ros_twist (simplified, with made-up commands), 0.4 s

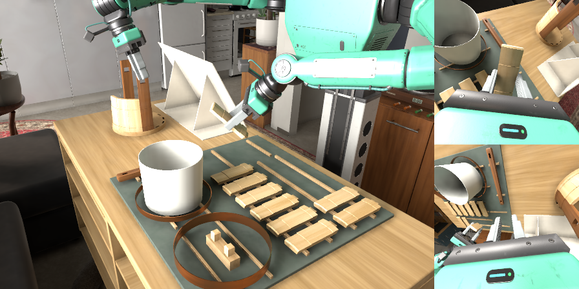R 686 -222 267, -18 31 -93, -14 -95 -29, 24. L 567 21 171, 35 -60 -72, -77 -62 15, 41. Base. Camera 1166 650 541, -59 -67 -45, -75 66 0

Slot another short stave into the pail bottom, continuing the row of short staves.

right_twist: {linear: {x: -0.092, y: 0.196, z: 0.070}, angular: {x: 0.55, y: -0.29, z: 1.09}}
right_gripper: {position: 0.024}
left_twist: {linear: {x: 0.065, y: -0.138, z: 0.063}, angular: {x: -0.24, y: -0.48, z: -0.25}}
left_gripper: {position: 0.031}
cmd_vel: {linear: {x: 0.000, y: 0.000}, angular: {z: 0.000}}
